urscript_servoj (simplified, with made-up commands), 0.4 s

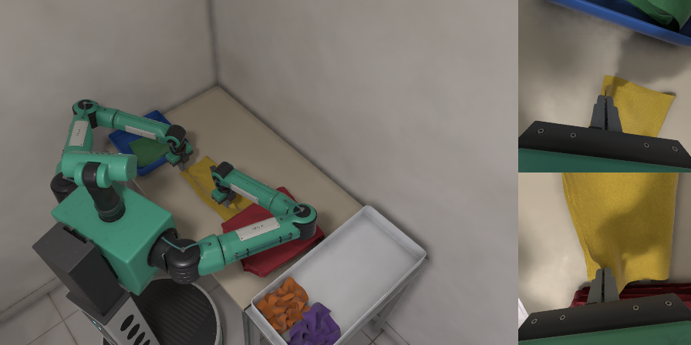R joints 86 37 -98 120 -99 83 8, 463 -113 59, 0 -1 -100, 97 -24 0, 2. L joints 86 43 -97 114 -97 83 -29, 513 164 62, 0 0 -100, 98 -20 0, 2. Torso joints 606. Base. Camera -299 -758 1543, 52 33 -79, 54 -84 0
right: servoj([1.4997, 0.6434, -1.7130, 2.0979, -1.7221, 1.4453, 0.1372])
right: rq_move(251)
left: servoj([1.5019, 0.7421, -1.6906, 1.9891, -1.6884, 1.4425, -0.5132])
left: rq_move(251)
set_torso([0.606])
set_base([0.000, 0.000, 0.0000])

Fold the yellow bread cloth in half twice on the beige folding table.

right: servoj([1.5503, 0.6589, -1.6677, 2.0577, -1.6450, 1.4861, 0.0718])
right: rq_move(243)
left: servoj([1.5507, 0.7076, -1.6481, 1.9244, -1.6195, 1.4942, -0.5520])
left: rq_move(255)
set_base([0.000, 0.000, -0.0002])
